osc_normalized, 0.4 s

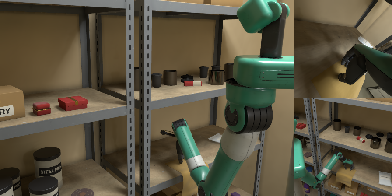R 289 -569 20, 0 -1 -100, -29 -96 1, 35, tips 20 29 153, 29 84 154, 5 85 154. Camera 272 893 723, 15 -96 -24, -99 -15 1

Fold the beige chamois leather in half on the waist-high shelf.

[0.345, -0.344, -0.003, 0.000, 0.000, 0.000, 0.64, 0.007, 0.062, -0.016, 0.000, -0.041, -0.009, 0.003, -0.016, -0.003]
